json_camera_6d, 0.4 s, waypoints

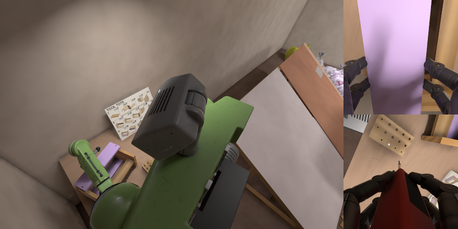R -98 183 1018, -19 56 81, -95 -30 -2, 18, tips 21 -16 144, 18 18 146, -18 16 145, -18 -16 145. L -466 337 984, -4 68 74, 90 34 -26, 78, tips 19 39 146, 18 -55 148, -18 -54 147, -18 40 146. Base. Camera 1158, 3 -68 -74
{"right": {"position": [-0.098, 0.183, 1.018], "rotation": [-0.232, 0.774, -0.589, -0.955, -0.297, -0.016], "gripper": 0.018, "thumb": [0.021, -0.016, 0.144], "index": [0.018, 0.018, 0.146], "middle": [-0.018, 0.016, 0.145], "ring": [-0.018, -0.016, 0.145]}, "left": {"position": [-0.466, 0.337, 0.984], "rotation": [0.426, -0.656, 0.623, 0.904, 0.336, -0.265], "gripper": 0.078, "thumb": [0.019, 0.039, 0.146], "index": [0.018, -0.055, 0.148], "middle": [-0.018, -0.054, 0.147], "ring": [-0.018, 0.040, 0.146]}, "base": [0.000, 0.000, 0.000]}

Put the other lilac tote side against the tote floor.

{"right": {"position": [-0.098, 0.183, 1.018], "rotation": [-0.232, 0.774, -0.589, -0.955, -0.297, -0.016], "gripper": 0.003, "thumb": [0.018, 0.017, 0.124], "index": [0.019, -0.031, 0.109], "middle": [-0.017, -0.030, 0.110], "ring": [-0.017, 0.031, 0.110]}, "left": {"position": [-0.467, 0.356, 0.997], "rotation": [0.428, -0.668, 0.608, 0.903, 0.345, -0.256], "gripper": 0.063, "thumb": [0.019, 0.012, 0.140], "index": [0.018, -0.008, 0.141], "middle": [-0.018, -0.002, 0.136], "ring": [-0.018, -0.008, 0.129]}, "base": [0.000, 0.000, 0.000]}
